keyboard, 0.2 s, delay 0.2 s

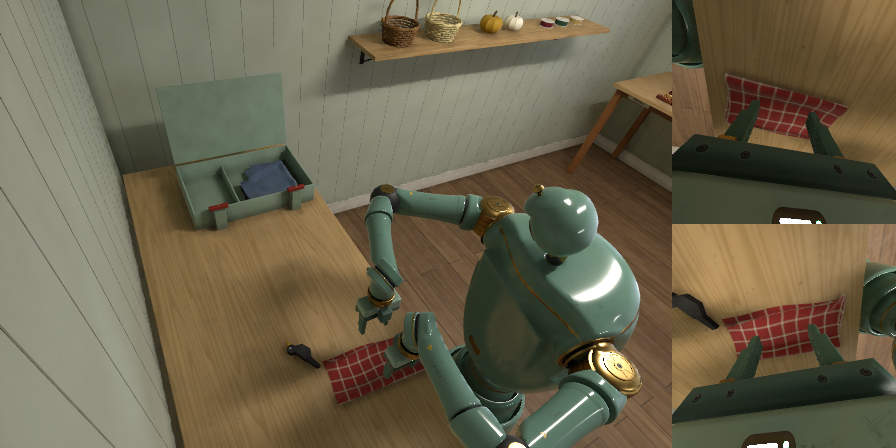R 201 975 593, 3 100 -4, 90 -1 43, 65. L 261 975 470, -2 100 5, -90 1 -43, 65. Base. Camera 1103, 7 70 71, 100 -10 0

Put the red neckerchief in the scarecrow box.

R> f12 s2 L> a3 f12 w3
